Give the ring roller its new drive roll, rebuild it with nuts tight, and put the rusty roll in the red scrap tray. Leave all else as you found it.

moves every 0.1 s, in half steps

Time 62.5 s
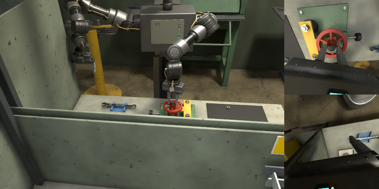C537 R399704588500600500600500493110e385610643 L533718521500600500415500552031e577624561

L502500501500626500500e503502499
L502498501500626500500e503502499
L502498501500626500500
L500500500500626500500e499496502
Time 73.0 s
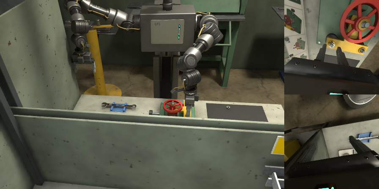C537 R399704588500600500600500493110e385610643 L552721503500600500513500599033e582635557

hold
L500500500500500500500
hold
L500500500
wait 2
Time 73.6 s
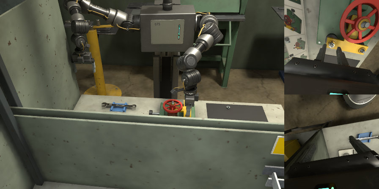C537 R399704588500600500600500493110e385610643 L552721503500600500513500599033e582635557

L502518501
L501534503500498500500
L502532501
L499516497
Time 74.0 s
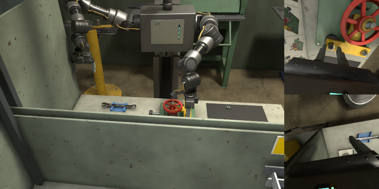C537 R399704588500600500600500493110e385610643 L552726504500600500512500599033e583638556

L498508499
L499506502
hold
hold
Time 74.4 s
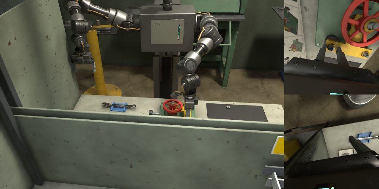C537 R399704588500600500600500493110e385610643 L552727504500600500513500599033e582639556

hold
L500500500500500500467
hold
hold
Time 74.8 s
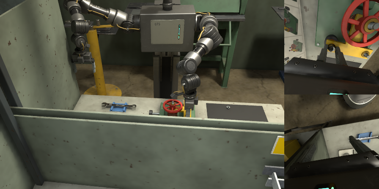C537 R399704588500600500600500493110e385610643 L552727503500600500513500599019e582639556

hold
hold
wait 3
L500500500500454500500
L500500500500408500500
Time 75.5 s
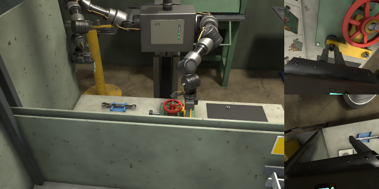C537 R399704588500600500600500493110e385610643 L552727503500600500503500600018e582640556

L500500500500384500500
L499500502500384500500
L499500502500382500500e501510498
L500500500500382500500e503498499
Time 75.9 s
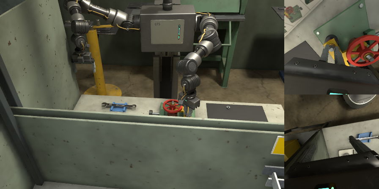C537 R399704588500600500600500493110e385610643 L551727503500600500429500570018e582644555

L502500501500382500500
L502500501500382500500e503502499
L502500501500384500500e504494500
L502500501500384500500
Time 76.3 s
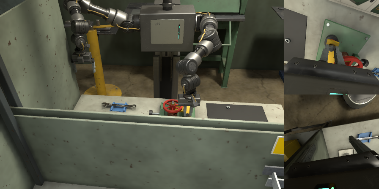C537 R399704588500600500600500493110e385610643 L551727503500600500400500494018e582643555

L502500501500384500500e503502499
L504500500500382500500e502494501
L503500499500382500500e500496500
L503500499500382500500e500502500
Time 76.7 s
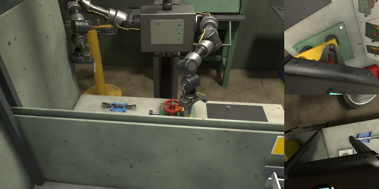C537 R399705589500600500600500493110e385610643 L551727503500600500437500423018e582643555

L503500499500384500500e497500501
L503500499500382500500e497500501
L504498500501384498500e496502500
L504498502501384498500e500496500
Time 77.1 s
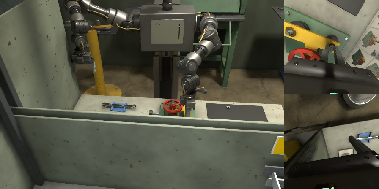C537 R399704588500600500600500493110e385610643 L551727503500600500514500401018e582644555

L504498502500382500500e502494501
L504498502500384500500e500500500
L504498502500384500500e500500500
L503498503500382500500e500502500
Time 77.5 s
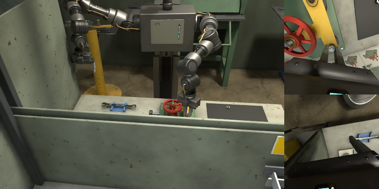C537 R399704588500600500600500493110e385610643 L551727503500600500582500443018e582643555

L503498503500382500500e500504500
L503498503500392500514
L503500503500428500513
L503500503500470500500
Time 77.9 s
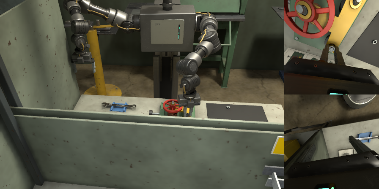C537 R399705588500600500600500493110e385610643 L551727503500600500599500511018e582645555

hold
hold
hold
hold
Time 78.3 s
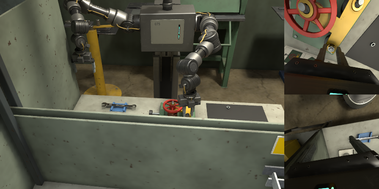C537 R399704588500600500600500493110e385610643 L552727504500600500599500514031e583645555

hold
L498500499500504500500
L498500499500518500500
L500498500500538500500
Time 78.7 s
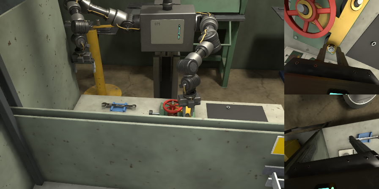C537 R399704588500600500600500493110e385610643 L552727503500600500600500509031e582645555

L500498500500574500500e501478503
L502500501500606500500
L502500501500624500500
L500500500500626500500
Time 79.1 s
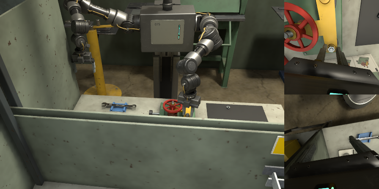C537 R399704588500600500600500493110e386610643 L552727503500600500583500445031e583641555

L500500500501624498500e497484503
L500500500501626498500e497496501
L500498500500626500500e500498500
L500500500500626500500e500500500
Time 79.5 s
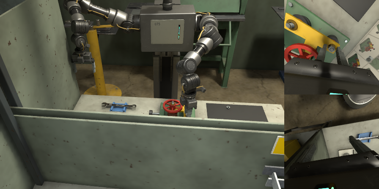C537 R399704588500600500600500493110e385610643 L551727503500600500510500400031e582639556

L500500500500626500500e500500500
L500500500500626500500e496504500
L500500500500626500500e496502500
L500500500500626500500e496502500
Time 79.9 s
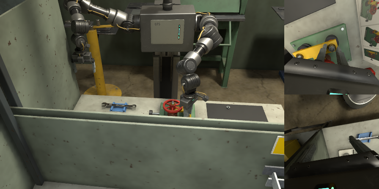C537 R399704588500600500600500493110e385610643 L551727503500600500429500430031e582639556

L500500500500626500500e500500500
L500500500500626500500e500500500
L502500501500626500500e500500500
L502500501500628500500e500500500
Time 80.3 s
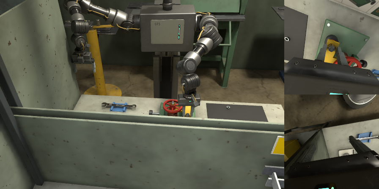C537 R399704588500600500600500493110e385610643 L551727503500600500401500512031e582639556

L502500501500626500500e500500500
L500498500500626500500e500500500
L500500500500626500500e503502499
L501500498500626500500e500500500
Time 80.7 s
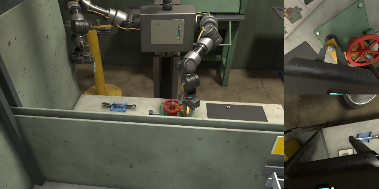C537 R399704588500600500600500493110e385610643 L551727503500600500447500585031e582639556

L503500499500620500500e500500500
L502500501500612500500
L502502501500592500500e500498500
L499500502500568500469
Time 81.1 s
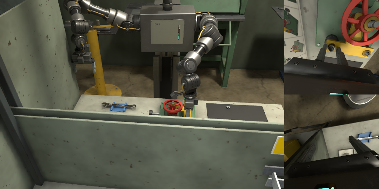C537 R399704588500600500600500493110e385610643 L552727503500600499522500597031e582638556

L499500502502536501500
L500498500500514500500
hold
hold
